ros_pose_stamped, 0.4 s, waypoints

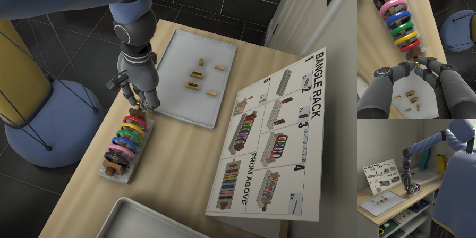R 696 -134 109, -5 3 -100, -91 42 6, 1, tips 0 -14 177, 15 13 179, -15 5 176. Base. Camera 900 -469 678, -13 48 -86, 93 36 6
pose: {position: {x: 0.6959, y: -0.1343, z: 0.1088}, orientation: {x: 0.538, y: -0.843, z: -0.025, w: 0.016}}
gripper: {position: 0.0008}
thumb: {thumb_x: 0.0000, thumb_y: -0.0142, thumb_z: 0.1768}
index: {index_x: 0.0152, index_y: 0.0127, index_z: 0.1791}
middle: {middle_x: -0.0152, middle_y: 0.0055, middle_z: 0.1760}
base: {forward: 0.0000, left: 0.0000, turn_left: 0.000}

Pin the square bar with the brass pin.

pose: {position: {x: 0.6960, y: -0.1347, z: 0.1047}, orientation: {x: 0.538, y: -0.843, z: -0.025, w: 0.013}}
gripper: {position: 0.0000}
thumb: {thumb_x: 0.0000, thumb_y: -0.0070, thumb_z: 0.1740}
index: {index_x: 0.0152, index_y: 0.0010, index_z: 0.1743}
middle: {middle_x: -0.0152, middle_y: 0.0053, middle_z: 0.1760}
